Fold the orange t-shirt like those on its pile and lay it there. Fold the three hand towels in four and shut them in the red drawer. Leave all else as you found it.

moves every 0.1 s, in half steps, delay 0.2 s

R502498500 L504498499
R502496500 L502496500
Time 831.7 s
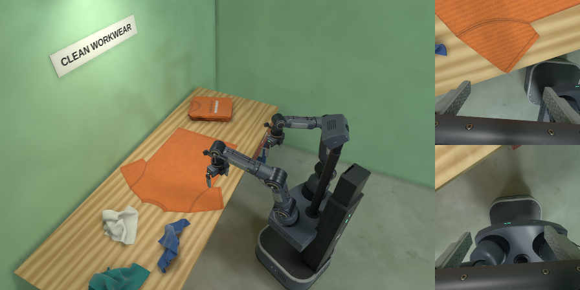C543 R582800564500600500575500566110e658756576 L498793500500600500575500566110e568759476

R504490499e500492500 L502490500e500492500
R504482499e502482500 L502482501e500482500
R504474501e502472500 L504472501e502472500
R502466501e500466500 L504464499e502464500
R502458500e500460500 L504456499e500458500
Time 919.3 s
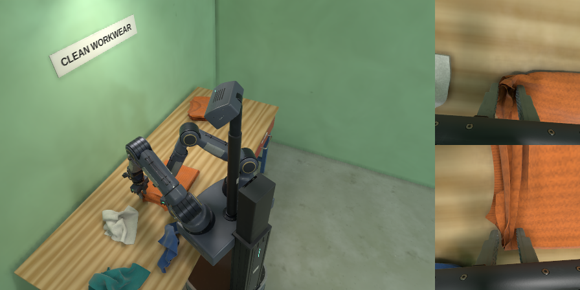C543 R430842490500600500541500591026e466715503 L385842511501600500541500591026e410716480

R488492468500500500504 L488492468500500502504
R492482475 L492482477
R496470485498500500510 L497470486500500500510
R502456500 L502456501
R508450515500500500508 L510450514500500500518
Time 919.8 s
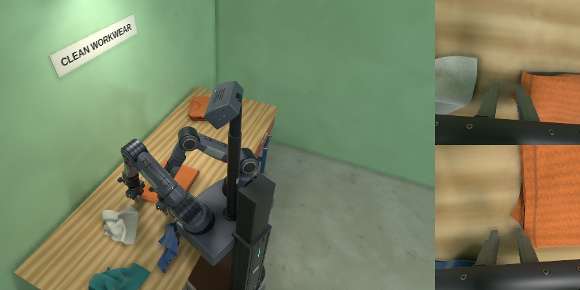C543 R426841482500600500541499591026e465716498 L381841502500600500541500591026e408714474

R516454529 L516454529
R520462538500500500506 L518462537500500500506
R520476538 L520474538
R516486531 L516484531
R511492518 L511492518
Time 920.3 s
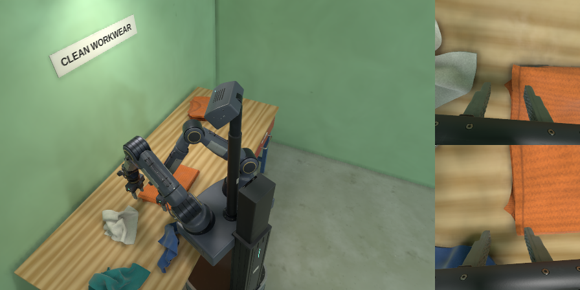C543 R428830486500600500541500591050e471708503 L383831506500600500541499591050e413708472

R506496507
hold
hold
R502506501502500500500 L502506501
R502514501 L502512501502500500504
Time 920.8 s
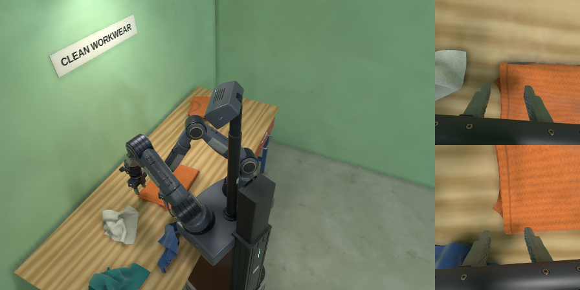C543 R430828490500600500541500591050e473705506 L385829511500600500541499591050e415707474

R504524501504500499500 L502522500504500499500
R504530501506500499505 L502528500505500497500
R504532501508500498500 L502532501507500496500
R505532503508500498500 L500532502508500498505
R505532503508500498500 L500532502508500498500
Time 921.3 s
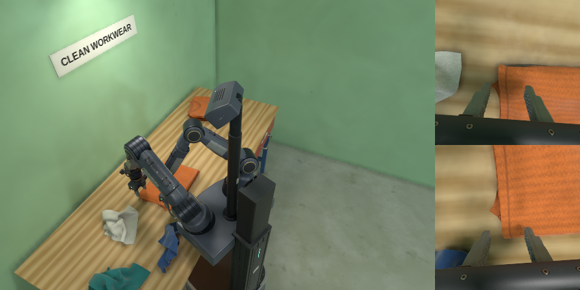C543 R431834490501600503541497591050e471708503 L385834511502600503541496591054e412710474

R505534503505500497500 L500532502506500499500
R505534503505500497500 L502532501506500499500
R505530503506500499500 L503530503506500499500
R504522501506500499500 L502522501505500497500
R502514501504500499503 L502514500503500497503
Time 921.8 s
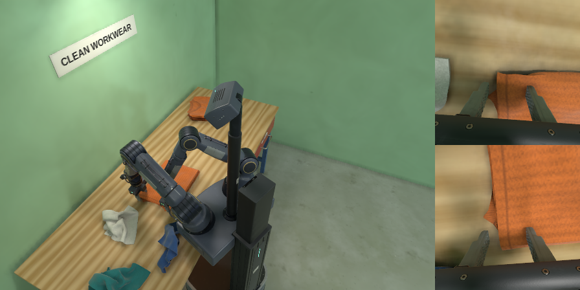C543 R431843491505599509541490591055e466715498 L385843511504600509541490591056e406716474

R502508501502500500503 L501508498502500500500
R502504501500500500503
R502504501500500500503
R502504500498500500496 L501506498498500500495
hold
